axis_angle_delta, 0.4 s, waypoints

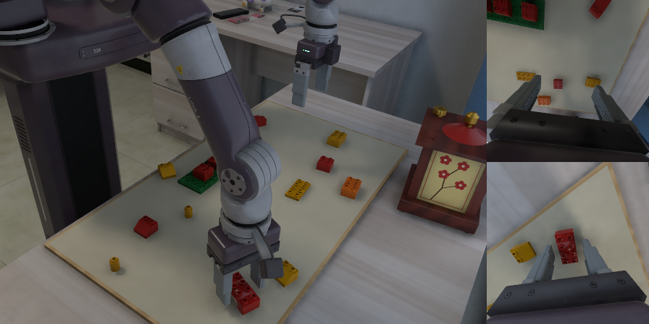R 547 -185 39, 0 1 -100, -37 -93 0, 53. L 414 251 169, 0 0 -100, 0 100 0, 94. Base. Camera 791 -567 583, -46 69 -57, 81 58 5

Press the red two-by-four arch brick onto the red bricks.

right position: 0.0 0.1 -1.2; rotation: -0.93 0.00 -0.36 0.4; gripper: 5.3
left position: 0.0 0.1 -0.1
base: 0.0 0.0 0.0
